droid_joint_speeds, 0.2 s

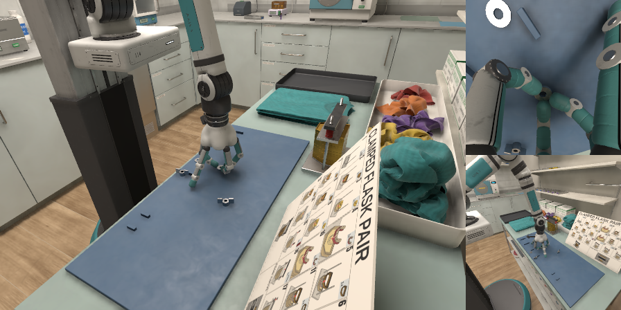R joints 21 49 117 1 14 -15, 460 -152 20, 0 0 -100, 99 -11 0, 16, tips 0 -17 133, 101 -33 139, 9 12 133, -9 13 133, -101 -33 139. Torso joints 730. Base. Camera 739 -759 496, -31 78 -54, 94 35 -4

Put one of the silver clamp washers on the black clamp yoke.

[-0.01, -0.16, 0.08, 0.00, 0.08, 0.01, 0.99, 0.000, 0.000, 0.000, -0.007, 0.004, 0.003, 0.000, 0.000, 0.000, 0.000, 0.000, 0.000, 0.007, 0.005, 0.002, 0.000, 0.000, 0.000, 0.00]
